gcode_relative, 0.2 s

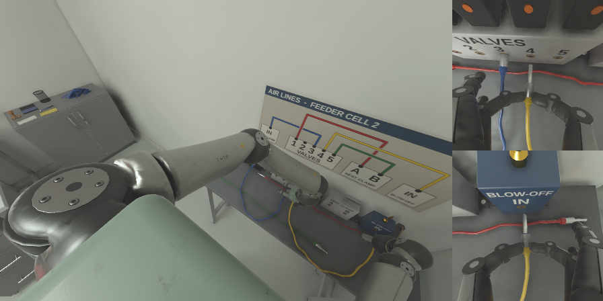R 615 -370 45, 44 -10 -89, -1 -99 10, 7, tips 0 -15 129, 23 77 145, 0 10 131, -23 77 145. L 620 -23 47, 44 8 -90, -1 -100 -10, 7, tips 0 15 129, 23 -75 146, 0 -10 132, -23 -75 146. Base. Camera 120 45 804, 54 40 -74, 59 -81 0

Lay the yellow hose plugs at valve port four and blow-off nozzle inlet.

T1 G91 G1 X0.0 Y0.0 Z0.0 A0.0 B0.0 C0.0 S0.0
T2 G91 G1 X0.4 Y0.5 Z-0.2 A0.0 B0.0 C0.0 S0.0
T2 M100 (ring) 0.0 -1.4 -0.8
